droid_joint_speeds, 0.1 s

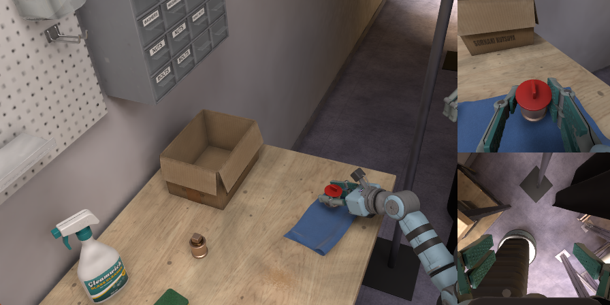R joints 70 0 45 0 -115 0, 553 -212 1054, 0 0 -100, 0 -100 0, 120. L joints 3 -11 109 -32 -52 -158, 504 243 952, 82 33 -47, 37 -93 0, 45. Torso joints 417. Camera -279 694 1855, 75 -17 -64, -30 -95 -10

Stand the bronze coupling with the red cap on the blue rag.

[0.00, 0.00, -0.01, 0.00, 0.00, 0.00, 0.00, -0.01, 0.01, -0.08, -0.03, 0.08, 0.07, 0.73, 0.000]
